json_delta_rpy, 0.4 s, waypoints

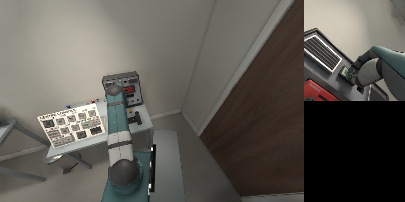R 312 -717 324, 30 -91 -28, 9 -27 96, 4, tips 15 37 124, 21 57 125, 4 56 125. Base. Head -86 45. Camera -57 95 902, 4 -71 -70, -100 -6 0

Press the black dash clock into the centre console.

{"arm": {"position": {"x": -1.0, "y": 6.3, "z": -3.3}, "rotation": {"roll": 0.8, "pitch": 0.6, "yaw": 0.0}, "grip": 0.00, "thumb": {"thumb_x": 0.8, "thumb_y": 2.0, "thumb_z": -2.2}, "index": {"index_x": -0.1, "index_y": 0.4, "index_z": -1.4}, "middle": {"middle_x": 0.0, "middle_y": 5.1, "middle_z": -0.5}}, "base": {"forward": 0.1, "left": 0.0, "turn_left": 0.0}, "head": {"pan": 0.1, "tilt": 0.0}}
